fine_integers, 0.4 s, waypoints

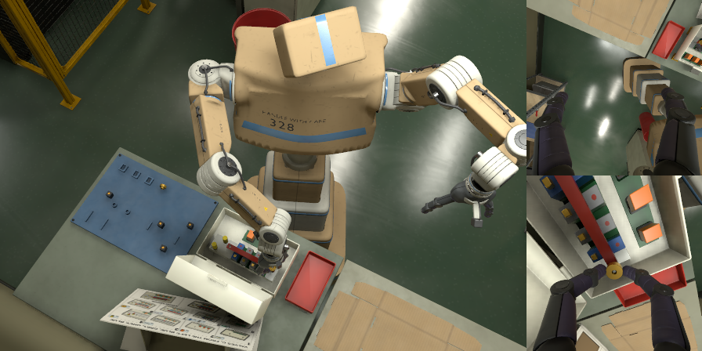R 432 -67 109, 0 0 -100, -60 80 0, 20, tips 0 -19 146, 0 18 147. L 378 375 517, 0 0 -100, 0 -100 0, 126, tips 0 75 146, 0 -74 147. Base. Camera 882 -37 1718, -43 -5 -90, -8 100 -1
43213,-6708,10949,10023,-29767,29,2030,0,-1865,14616,0,1825,14672,37826,37524,51682,31397,5,-26,12610,0,7454,14603,0,-7407,14654,0,0,0

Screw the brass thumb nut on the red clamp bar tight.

43214,-6698,10899,-613,-31369,46,187,0,1073,12979,0,-2348,12017,37832,37507,51668,31405,1,-12,12610,0,7454,14603,0,-7407,14654,2,1,0
